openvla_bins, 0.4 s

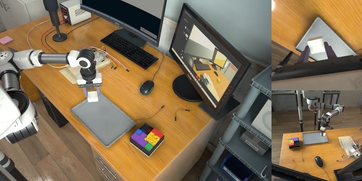R -218 18 1112, -2 69 72, 99 -8 10, 49. Base. Camera 1661, 2 -69 -73

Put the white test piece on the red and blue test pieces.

169 137 98 129 109 108 87 128 128 128
